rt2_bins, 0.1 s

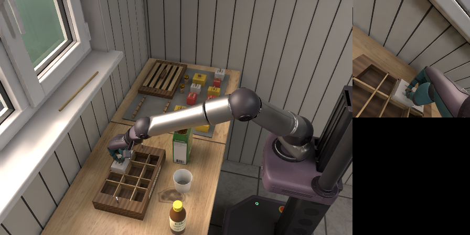R 713 219 98, 4 0 -100, 100 -3 4, 0, tips 15 39 124, 16 55 125, 7 45 63, -10 43 56, -22 42 51. Base. Camera 284 886 1052, 20 -70 -69, -96 -27 -1

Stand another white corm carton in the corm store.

0 128 128 125 128 128 128 255 128 127 128 127 129 128 128 128 128 128 128 128 128 128 128 128 128 128
